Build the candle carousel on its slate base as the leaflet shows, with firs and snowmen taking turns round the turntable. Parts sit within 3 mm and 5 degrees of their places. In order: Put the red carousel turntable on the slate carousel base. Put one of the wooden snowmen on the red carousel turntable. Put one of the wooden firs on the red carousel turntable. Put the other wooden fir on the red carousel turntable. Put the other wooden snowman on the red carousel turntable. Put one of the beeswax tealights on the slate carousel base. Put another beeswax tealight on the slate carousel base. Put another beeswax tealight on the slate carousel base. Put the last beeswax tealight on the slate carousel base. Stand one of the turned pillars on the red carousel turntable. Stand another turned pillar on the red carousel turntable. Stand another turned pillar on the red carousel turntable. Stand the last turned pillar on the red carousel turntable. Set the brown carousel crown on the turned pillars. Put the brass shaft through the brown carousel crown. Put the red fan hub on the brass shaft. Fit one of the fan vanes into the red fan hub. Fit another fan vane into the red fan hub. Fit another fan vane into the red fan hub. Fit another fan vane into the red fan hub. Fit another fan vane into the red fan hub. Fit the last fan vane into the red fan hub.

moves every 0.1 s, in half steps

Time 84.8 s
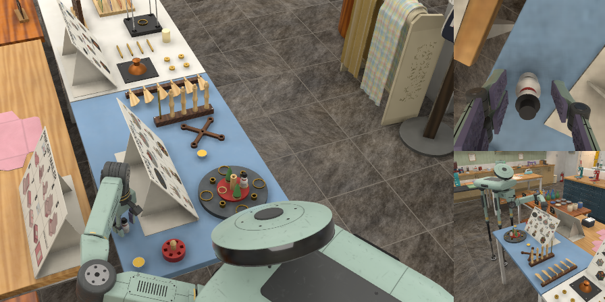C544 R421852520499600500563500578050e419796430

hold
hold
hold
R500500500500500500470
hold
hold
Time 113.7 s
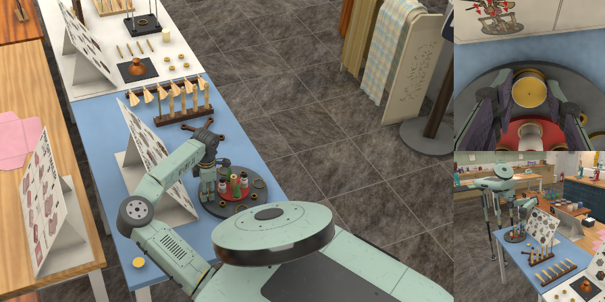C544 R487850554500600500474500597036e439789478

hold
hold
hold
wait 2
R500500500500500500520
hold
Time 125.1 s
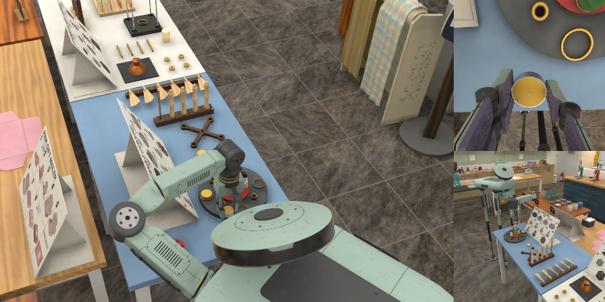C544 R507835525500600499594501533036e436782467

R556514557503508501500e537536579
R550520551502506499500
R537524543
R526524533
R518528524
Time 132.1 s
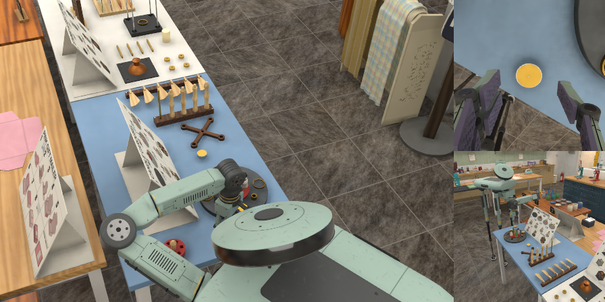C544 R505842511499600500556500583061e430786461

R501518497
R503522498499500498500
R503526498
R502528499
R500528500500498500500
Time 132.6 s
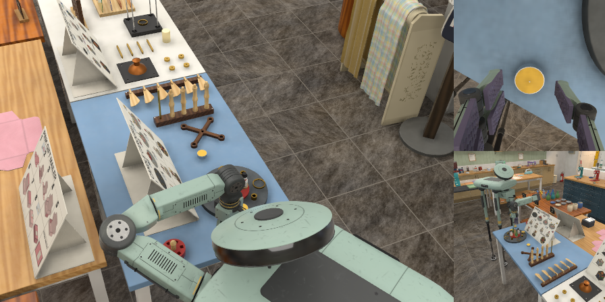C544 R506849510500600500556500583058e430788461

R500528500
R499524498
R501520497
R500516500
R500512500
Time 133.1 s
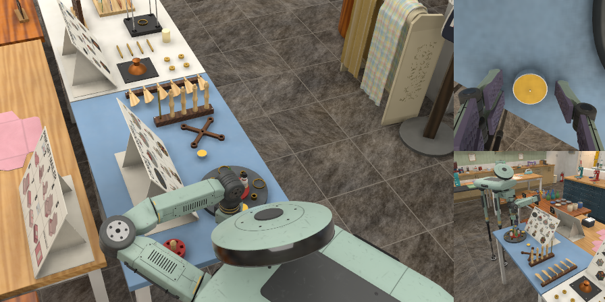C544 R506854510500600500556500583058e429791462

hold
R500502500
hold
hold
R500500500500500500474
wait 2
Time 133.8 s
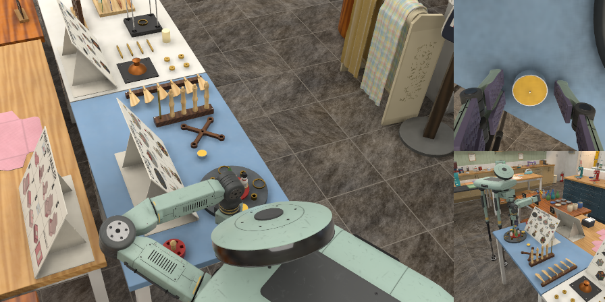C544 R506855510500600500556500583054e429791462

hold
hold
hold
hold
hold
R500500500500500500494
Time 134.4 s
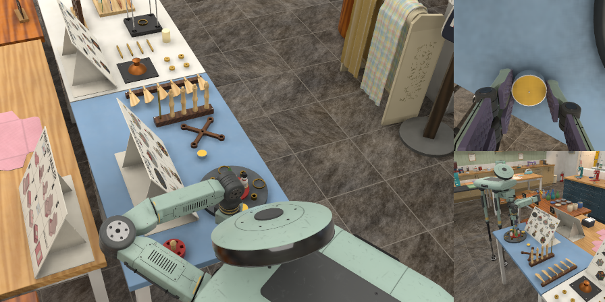C544 R506855510500600500556500583036e429791462

hold
hold
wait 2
R500488500
R498476501
R498464501
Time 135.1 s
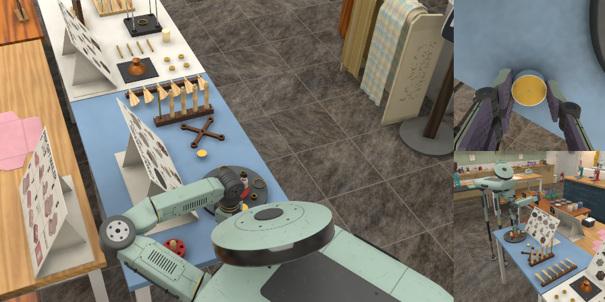C544 R506851510500600500556500583036e429790462

R501458502
R505456504
R511458510500496500500
R525464520500488500500
R538474530498480501500e530488547
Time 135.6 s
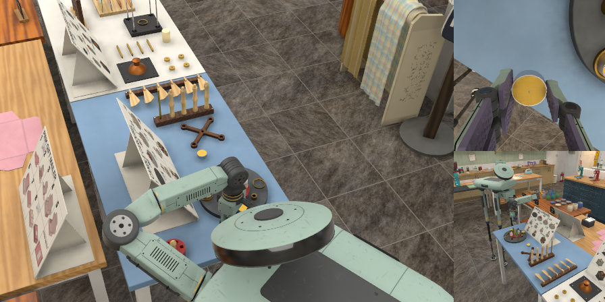C544 R509841513500600500551500586036e432785463

R555480541500474500500e541502571
R566488548500470500500e549496573
R571490554500468500500e557500577
R570490557503466501500e559510576
R565490560503466501500
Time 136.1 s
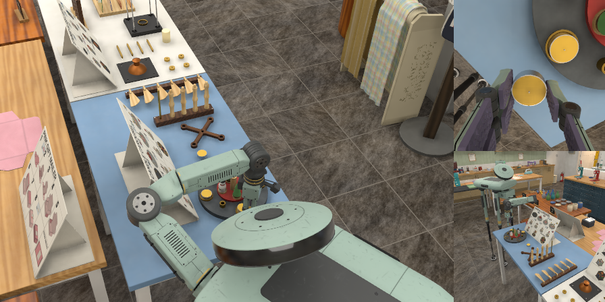C544 R526837526500600499525501597036e445785482

R555494562502468499500
R542496568502470499500
R526500574502470499500
R517500577503472501500
R514502581503472501500
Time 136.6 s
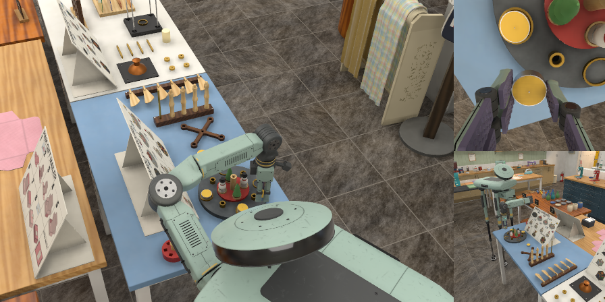C544 R535837545500600499498501600036e460784494

R511504579503472501500
R508506578502474499500
R502508573502476499500
R498512563503482501500
R493516555503486501500
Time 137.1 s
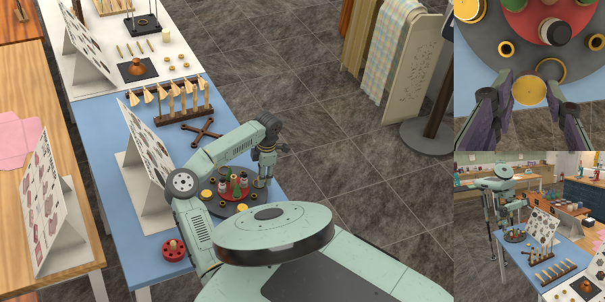C544 R537839562500600499479501598036e471786501

R489520545
R489524531500496500500
R492524517
R495524508
R498522504
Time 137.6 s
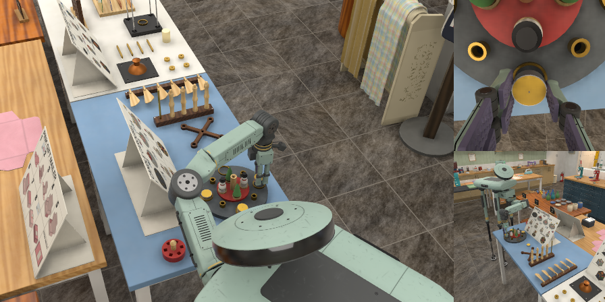C544 R535844569500600499475501597036e473789504

R499518503502498499500
R501512502
R500506500500500500500
hold
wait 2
R500502500
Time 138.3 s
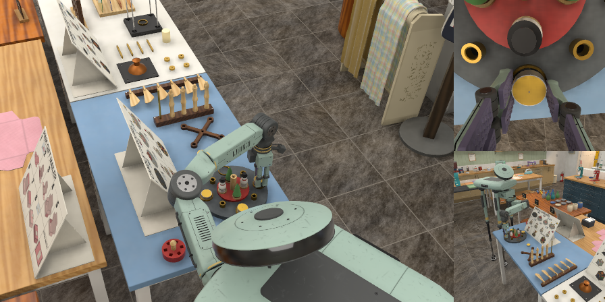C544 R535847569500600499474501597036e473791504

hold
R502504499
R502506499501500502500
R502508499
R500506500
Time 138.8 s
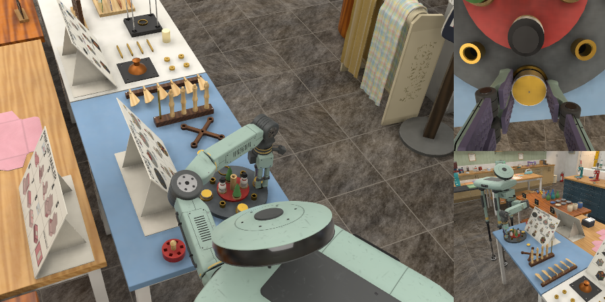C544 R535848569499600500474500597036e473791504

R500506500
R500506500
R500506500
R500506500
R500506500
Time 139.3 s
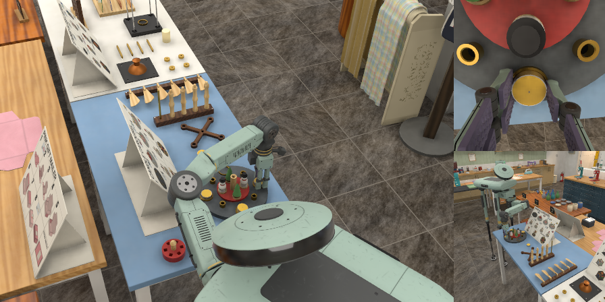C544 R535850569500600500474500597036e473792504

R500508500
R500500500
hold
hold
hold
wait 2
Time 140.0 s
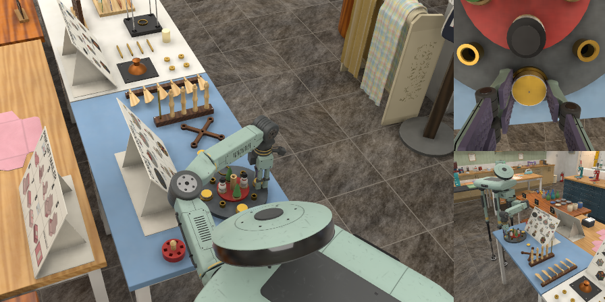C544 R535850569499600500474500597036e473792504

R501500502500500500520
hold
hold
hold
hold
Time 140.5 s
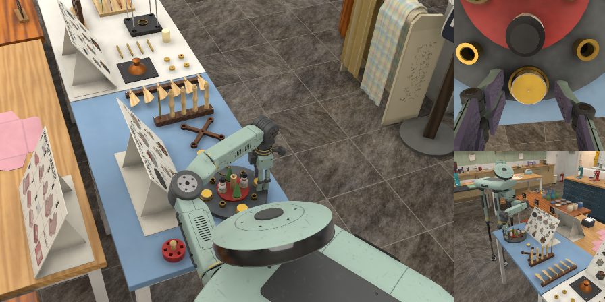C544 R535850569499600500474500597056e473792504

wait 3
R500496500
R502488499
R502478499
R499470498
R497466499
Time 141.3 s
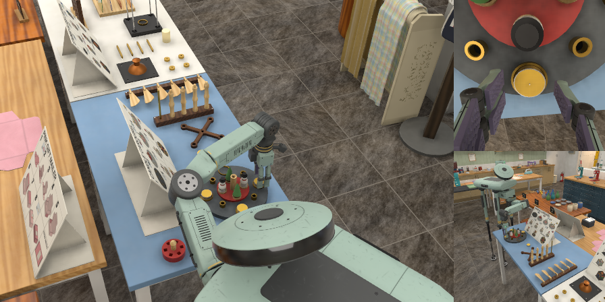C544 R535845569499600500474500597056e473790504

R500462500
R503464501
R501468502
R500474500
R500480500
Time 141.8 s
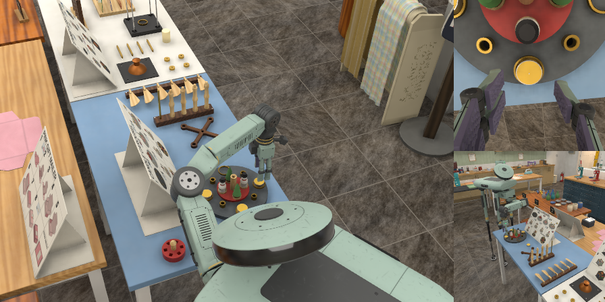C544 R535837569499600500474500597056e475786503

R500486500
hold
hold
hold
R502484492500500500509
R500466481
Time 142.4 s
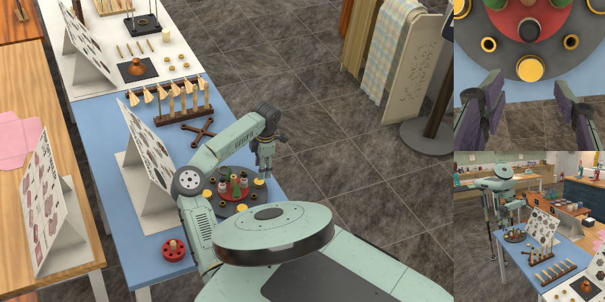C544 R536833568499600500474500597057e475785503

R500448471
R500442467
R499438462
R493440457
R486448449
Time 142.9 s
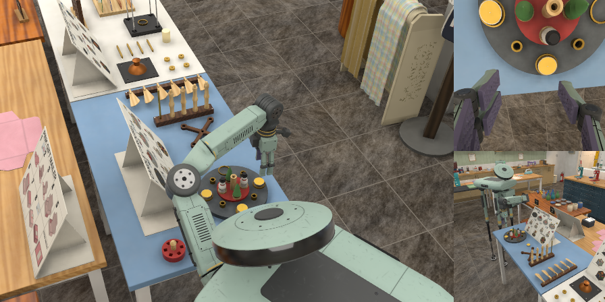C544 R535818558499600500474499597065e472777498

R479458442
R470468436e452498469
R465474435e447510473
R461480437
R458482435
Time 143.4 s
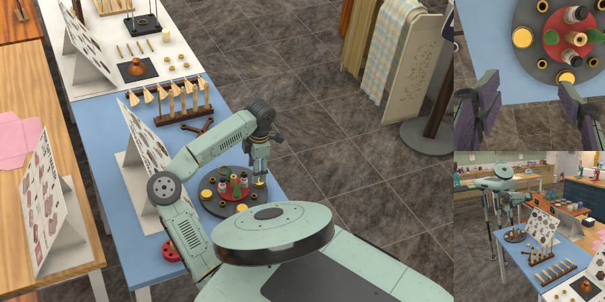C544 R526811542499600501474499597065e460775489

R457482430
R458482432
R463486438
R465488446
R473490458
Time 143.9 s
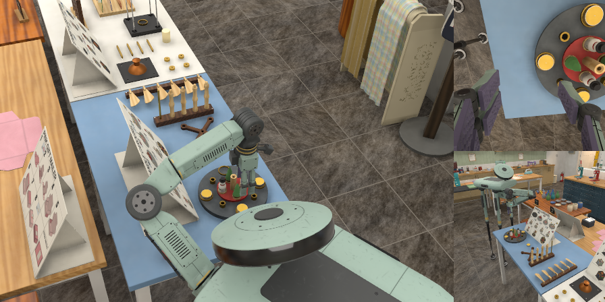C544 R517807527499600501474499597065e447773477

R480492470
R490494485
R497498495
hold
hold
B499499501
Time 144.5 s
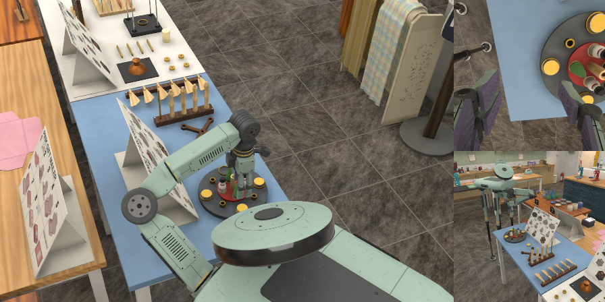C544 R514806523499600500474500597065e445773473

B496495504
B490489510
B485483515
B480477520
B476473524
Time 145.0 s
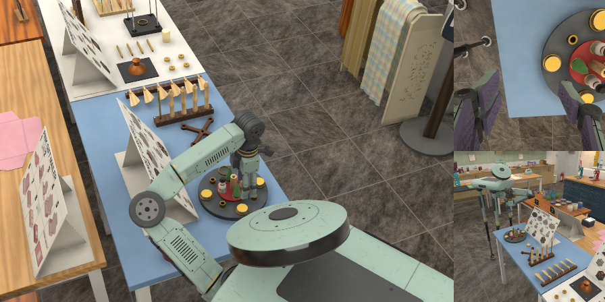C544 R518806523500600500469500595065e450773471

B472468528
B469464531
B467461534
B464458537
B462456539
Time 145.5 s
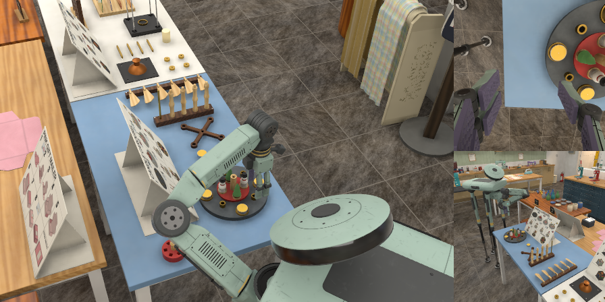C544 R528806523500600500458500591065e466773463

B461454540
B462454540
B462454540
B463456539
B464458537
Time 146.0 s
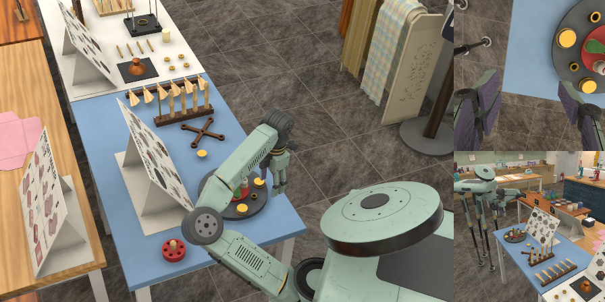C544 R539805525499600500446500584065e486773457

B466460535
B470465530
B474469527
B477474523
B481479519
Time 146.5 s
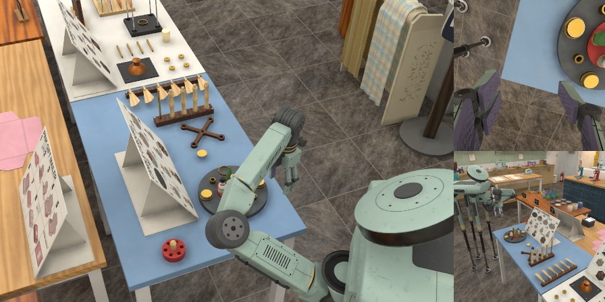C544 R547806527499600500437500578065e502773454

B486485514
B491490509
hold
B499498501
B499495503
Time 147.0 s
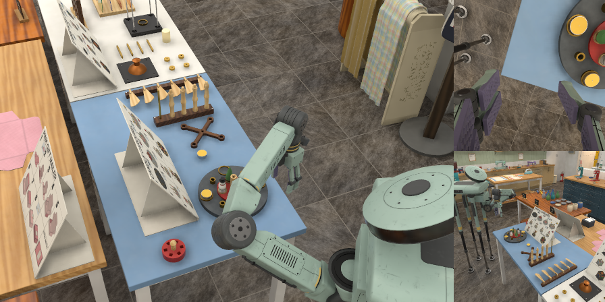C544 R548806528499600500436500577065e506773454

B498491505
B496486507
B495483509
B494479512
B493476513
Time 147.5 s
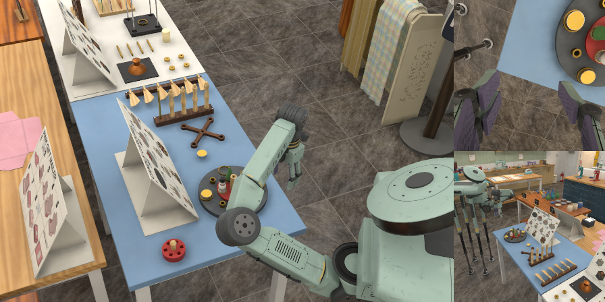C544 R549805532500600500433500574065e509773457

B492472515
B492469516
B492467518
B491465519
B490462521
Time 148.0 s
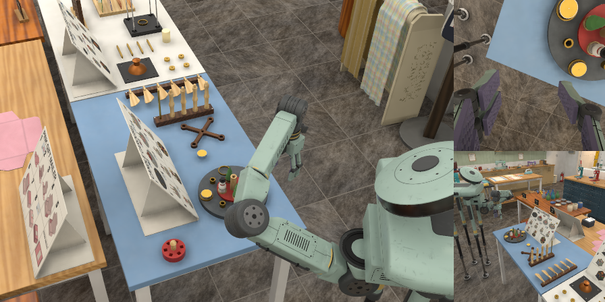C544 R550806542500600500429500570065e515773463

B489459522
B489457523
B488456524
B488455525
B488454525
